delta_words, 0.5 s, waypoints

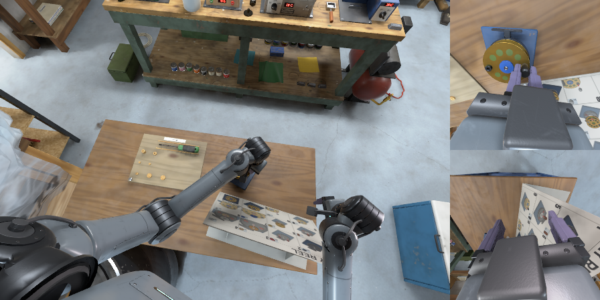R 330 713 39, 0 100 0, 5 0 -100, 94. L 105 807 244, 0 100 0, 77 0 -64, 20. Base. Camera 912, 0 93 38, 100 0 0

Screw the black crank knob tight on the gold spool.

R right 0 L right 1 cw 55 close 20 B500500500
